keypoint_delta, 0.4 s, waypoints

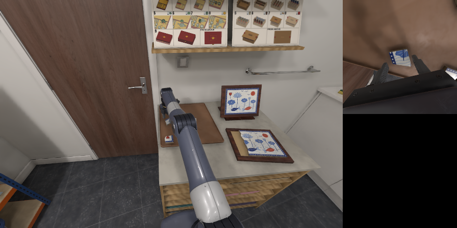R -30 632 712, 0 100 0, 67 0 -74, 68. Base. Camera 1492, 0 63 77, 100 0 0

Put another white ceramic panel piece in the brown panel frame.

R502517498 B500500500
